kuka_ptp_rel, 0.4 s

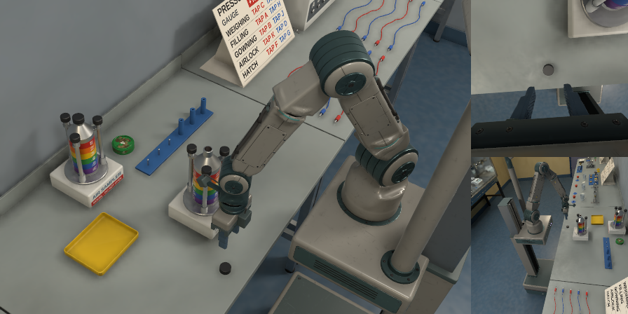R joints -62 29 -18 132 23 22 23, 313 263 146, -1 0 -100, 2 -100 0, 46. Torso joints 615. Base. Camera -51 996 1249, 32 -63 -71, -85 -52 8

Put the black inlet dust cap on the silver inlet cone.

PTP_REL {A1 6.19, A2 9.93, A3 8.23, A4 -1.13, A5 4.71, A6 -9.91, A7 -3.33}
